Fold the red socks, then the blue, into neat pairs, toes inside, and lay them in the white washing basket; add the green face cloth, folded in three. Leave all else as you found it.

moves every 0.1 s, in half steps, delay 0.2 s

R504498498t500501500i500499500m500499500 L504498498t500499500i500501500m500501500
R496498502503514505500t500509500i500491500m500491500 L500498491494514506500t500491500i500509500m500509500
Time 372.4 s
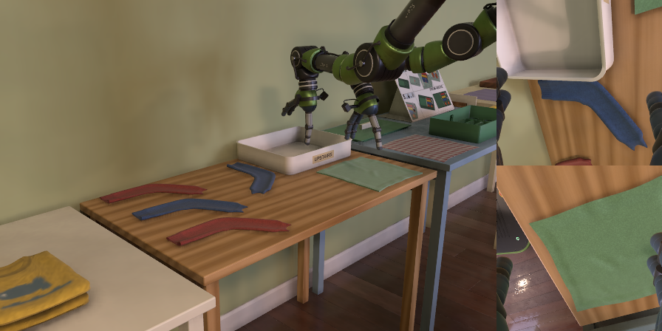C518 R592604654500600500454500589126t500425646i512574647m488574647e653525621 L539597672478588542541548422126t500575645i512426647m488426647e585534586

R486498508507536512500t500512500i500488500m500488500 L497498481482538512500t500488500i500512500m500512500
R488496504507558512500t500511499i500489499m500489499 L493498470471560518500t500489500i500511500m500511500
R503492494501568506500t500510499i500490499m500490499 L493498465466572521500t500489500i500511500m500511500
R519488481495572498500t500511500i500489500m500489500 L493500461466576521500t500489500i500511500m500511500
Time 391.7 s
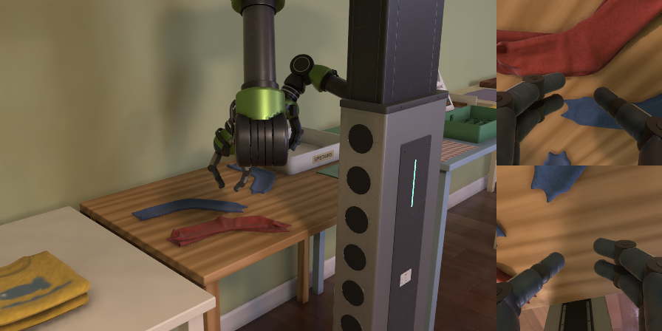C518 R529602628501600500582500558027t500477645i512522646m488521646e613567592 L489612574495600501402495521027t500523645i512479646m488478647e509557484

B457466506
B464472505
B475481503
B488491502
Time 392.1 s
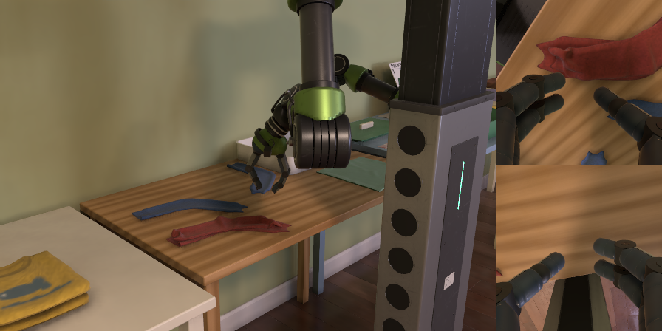C518 R556601623499600500580501560027t500477645i512522646m488521646e639567589 L517611568494600501402494519027t500523645i512479646m488478647e538557479

hold
hold
hold
hold
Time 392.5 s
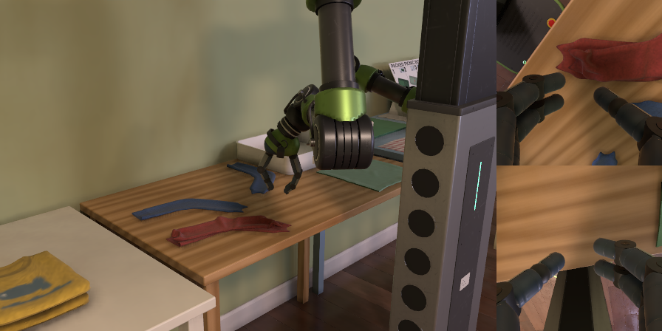C518 R557601622500600500580500560027t500477645i512522646m488521646e642567589 L519612568495600501402495519027t500523645i512479646m488478647e542557478

hold
hold
hold
hold
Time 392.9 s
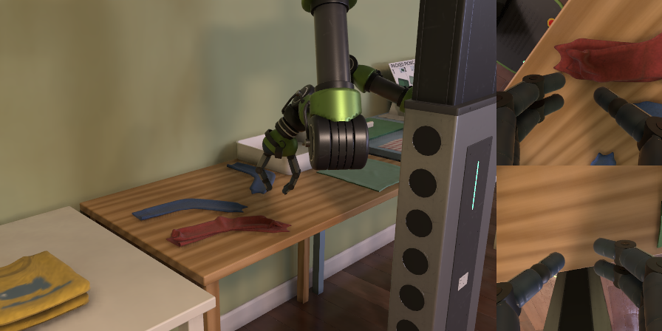C518 R558601622500600500580500560027t500477645i512522646m488521646e643567588 L519611568495600501402494519027t500523645i512479646m488478647e542557478

hold
L502522499t500505500i500495500m500495500
L504544498
L504562495500498500500m500496500
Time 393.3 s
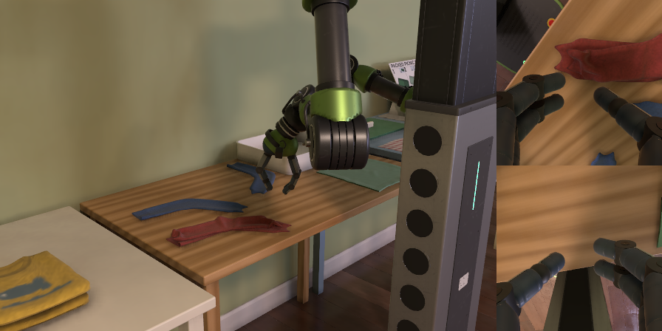C518 R558601622500600500580500560027t500477645i512522646m488521646e643567588 L519612568495600501402495519029t500524646i512478646m488477647e542557478

L504568495
L505570497
L505570497500498500500
L505566497
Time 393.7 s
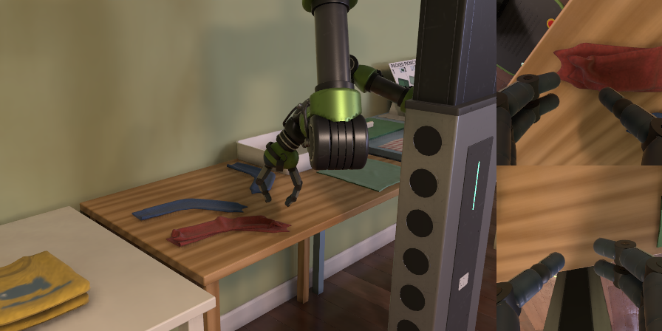C518 R558601622500600500580500560027t500477645i512522646m488521646e643567588 L519623567495600501402495518037t500527646i512474646m488474647e541557478

L504560495
L504552495
L504544498
L502538499
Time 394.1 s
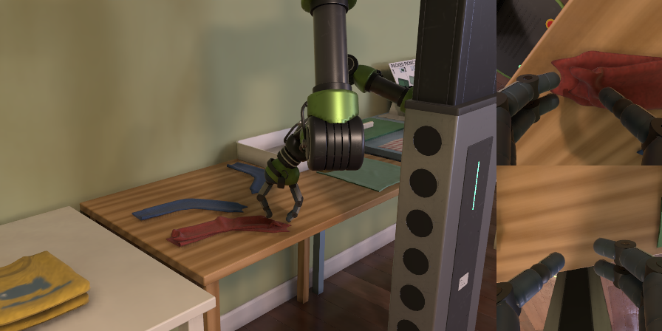C518 R558601622500600500580500560027t500477645i512522646m488521646e643567588 L520633567495600501402495517037t500528646i512474646m488474647e540558480

L500532500
L500522500
hold
Li500499501
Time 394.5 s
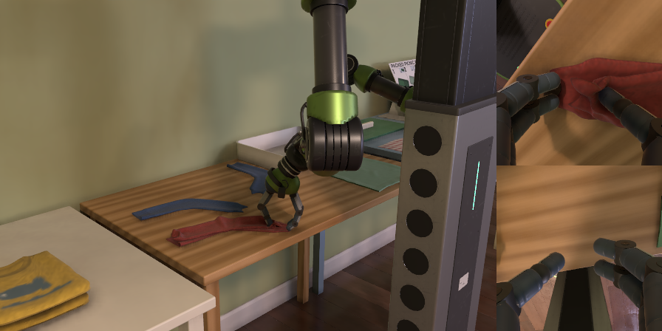C518 R558601622500600500580500560027t500477645i512522646m488521646e643567588 L520637567495600501402495517036t500527645i512474646m488474646e540559480

hold
Li500498502
Lm500498502
L497512499t500495500i500503501m500503501
L496506500
L496504500i500503501m500504501
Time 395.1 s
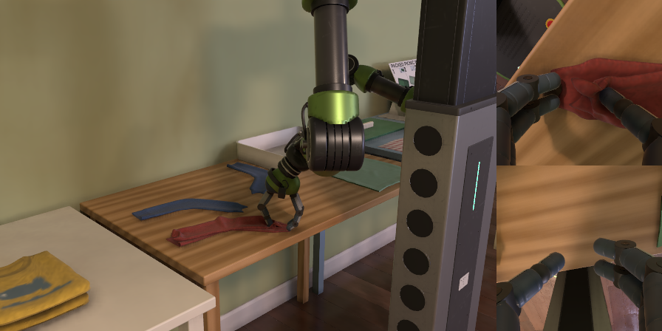C518 R558601622500600500580500560027t500477645i512522646m488521646e643567588 L520637567495600501402495517035t500527645i512475646m488475646e541559480

L493504499t500495500i500503501m500504501
Li500504500m500504500
L493504499t500495500i500504500m500505500
Lt500495500i500504500m500505500
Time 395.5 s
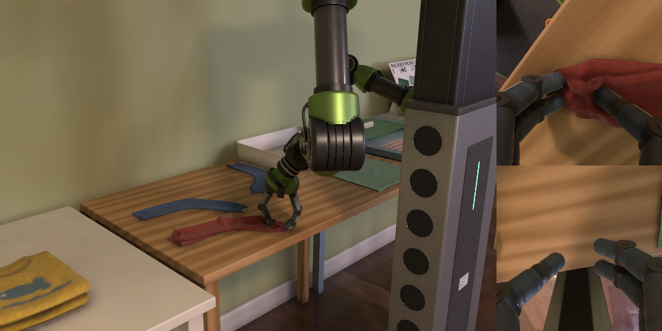C518 R558601622500600500580500560027t500477645i512522646m488521646e643567588 L519637567495600501402495517026t500522645i512479646m488479646e541559481

L496504500i500504500
L496504500t500496500i500504500m500504500
L496504500t500496500i500504500m500504500
L495504498t500496500i500504500m500504500
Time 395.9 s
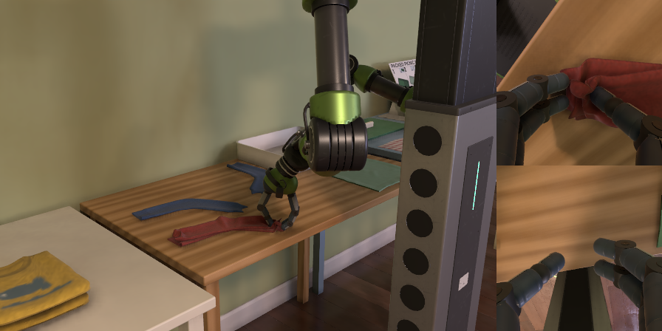C518 R558601622500600500580500560027t500477645i512522646m488521646e643567588 L519637567494600501402494517018t500518645i512483646m488484646e542559481

L495504498t500496500i500504500m500504500
Lt500496500i500504500m500504500
L497504499t500496500i500504500m500504500
L497504499t500496500i500504500m500505500
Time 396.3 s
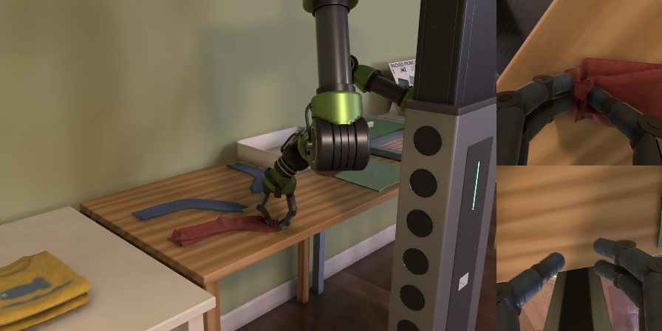C518 R558601622500600500580500560027t500477645i512522646m488521646e643567588 L518637567494600501402494517010t500514645i512487646m488488646e543559481

L496506500t500501500i500504500m500505500
Li500505500m500505500
L497506499i500505500m500506500
L495500498499498498500i500505500m500506500
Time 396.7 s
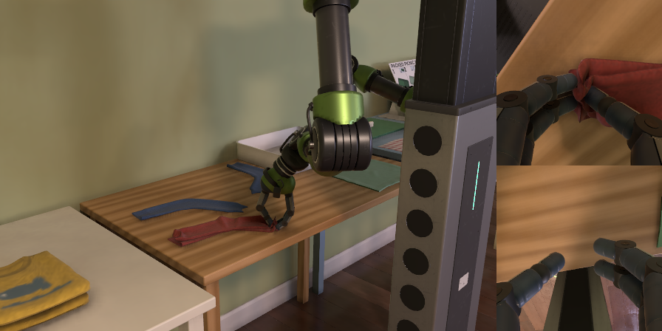C518 R558601622500600500580500560027t500477645i512522646m488521646e643567588 L517637567494600501402494517004t500513645i512491647m488493647e544559481

L489492497499494498500i500506500m500506500
L478476496499488498500t500501500i500506499
L466456496502480499500i500502499m500503499
L455440497502474499500t500489496i500508496m500509495
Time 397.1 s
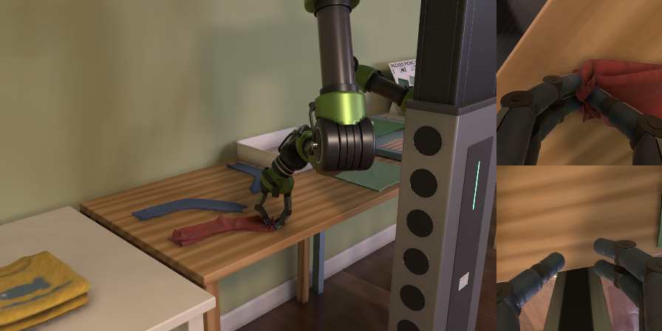C518 R558601622500600500580500560027t500477645i512522646m488521646e643567588 L516636567495600500401495515002t500516645i512495647m488497648e546559482

L445436495502468499500t500480491i500514492m500516491
L435442494501464497500t500474487i500519489m500520488
L428450493501460497500
L422462494501456497500t500477488i500518490
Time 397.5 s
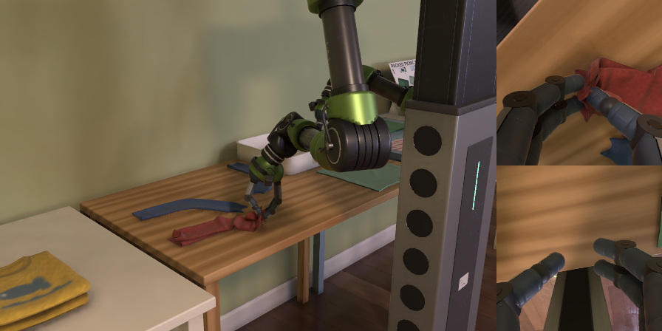C518 R558601622500600500580500560027t500477645i512522646m488521646e643567588 L507627566496600501400496498000t500513644i512497646m488499647e554560485

L417472493499452498500
L415486494499452498500
L414500492499452498500
L417516493499452498500
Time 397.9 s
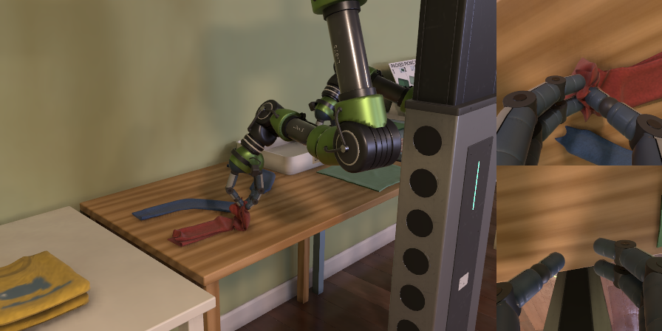C518 R558601622500600500580500560027t500477645i512522646m488521646e643567588 L494621566498600501404498473000t500513644i512497646m488499647e559564497

L419530493499454498500
L426540494499458498500
L435548494499464498500
L450550495500472500500
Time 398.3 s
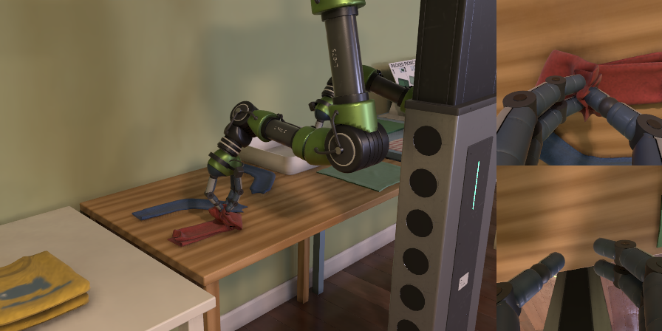C518 R558601622500600500580500560027t500477645i512522646m488521646e643567588 L481625565500600500414500449000t500513644i512497646m488499647e555568510

L466548496498480501500
L480536497498486501500
L490522499
hold
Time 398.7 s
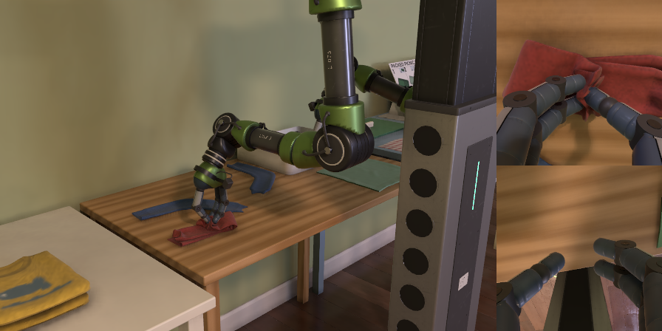C518 R558601622500600500580500560027t500477645i512522646m488521646e643567588 L474633564500600500421500438000t500513644i512497646m488499647e551569517

hold
hold
L497500495i500517491
L493498490t500486493i500508495m500510493
L489496488t500501499i500491499m500491498
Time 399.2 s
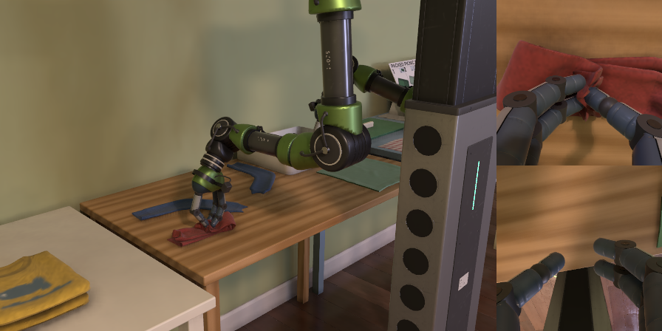C518 R558601622500600500580500560027t500477645i512522646m488521646e643567588 L473634564500600500422500437000t500512644i512497646m488499647e550570517

L489490488t500512502i500480501m500479500
L491474491t500515502i500479501m500479500
L494458494t500514502i500483501m500483501
L511448508499498503500t500506500i500493500m500492500
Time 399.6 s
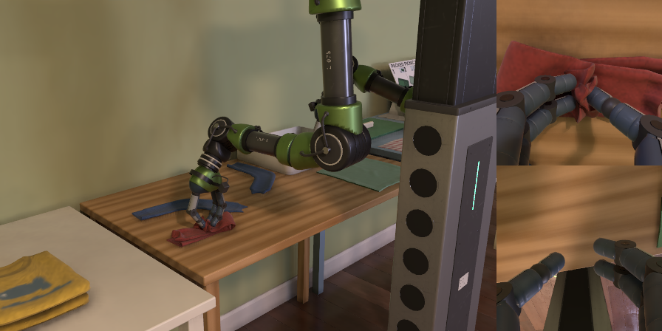C518 R558601622500600500580500560027t500477645i512522646m488521646e643567588 L471633562500600500422500437022t500521645i512481646m488482646e550570518

L529446525497496504500t500501500
L561454554496494505500i500501500
L579466571495492507500
L569480561496492505500
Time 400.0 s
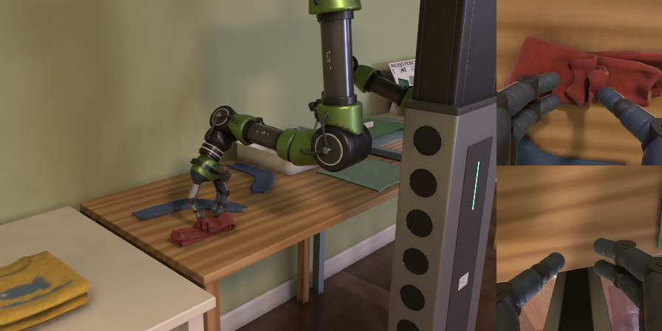C518 R558601622500600500580500560027t500477645i512522646m488521646e643567588 L475625565498600499424498436035t500527645i512474646m488475646e550570516

hold
L517496514
hold
L502500499500500500500
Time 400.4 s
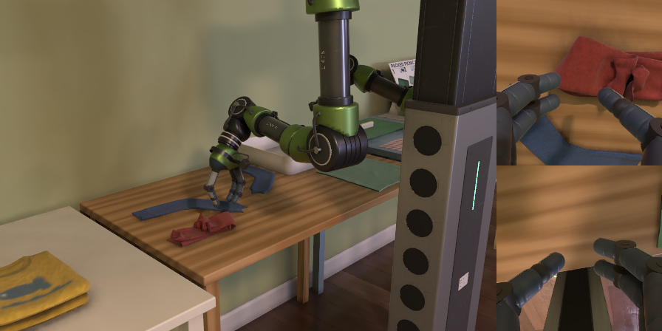C518 R558601622500600500580500560027t500477645i512522646m488521646e643567588 L483622573496600496426495433035t500526645i512475646m488474646e548570516

L502500499
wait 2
L507520505500502500500t500498500i500501500m500501500
L512540509500504500500t500495498i500504499m500504499
L517554511500506500500t500498500i500501500m500501500
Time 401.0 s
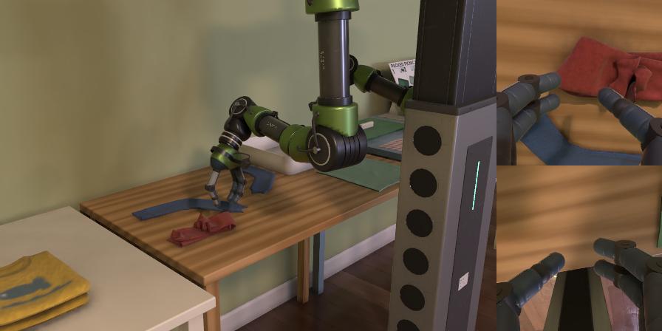C518 R558601622500600500580500560027t500477645i512522646m488521646e643567588 L484622573496600496426495433035t500526645i512475646m488474646e547570516

L517554511500506500500t500501500
L514548509
L507542505t500502501
L504536503
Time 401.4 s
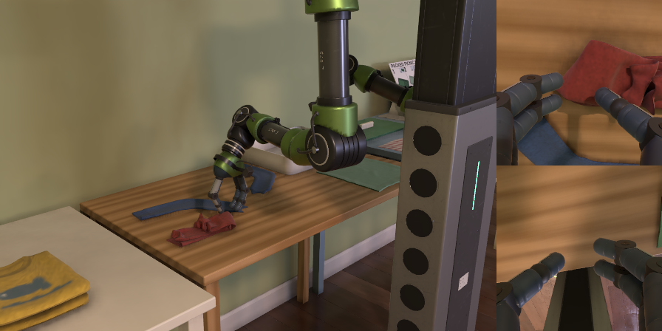C518 R558601622500600500580500560027t500477645i512522646m488521646e643567588 L486631575496600496424494435031t500524645i512476646m488476646e547570516

L502532499
L502522499
hold
hold
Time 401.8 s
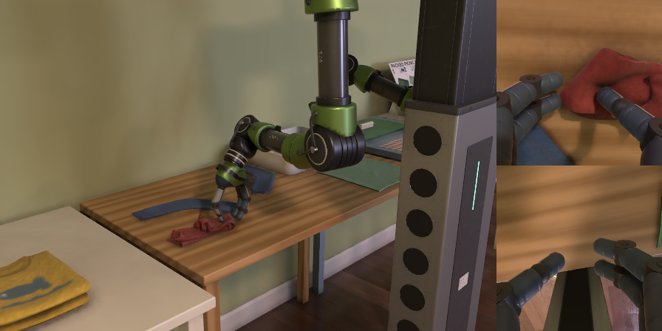C518 R558601622500600500580500560027t500477645i512522646m488521646e643567588 L486636576496600496424494436032t500525646i512476646m488476646e546570516

hold
hold
hold
Lt500496500i500504500m500504500
L498508496
